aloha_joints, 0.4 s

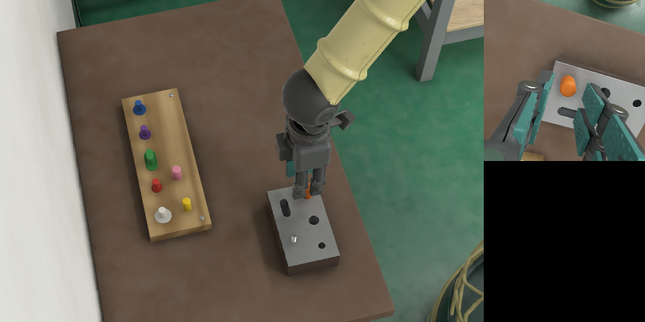R joints 148 -8 26 111 -11 -38 15, 635 48 918, 0 0 -100, -35 94 0, 34. Torso joints 537. Camera 632 761 2097, 8 -53 -85, -99 -13 -2
[2.590, -0.140, 0.452, 1.930, -0.195, -0.668, 0.259, 0.30, 0.537]

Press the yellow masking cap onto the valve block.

[2.505, -0.148, 0.431, 1.742, -0.198, -0.774, 0.224, 0.30, 0.537]
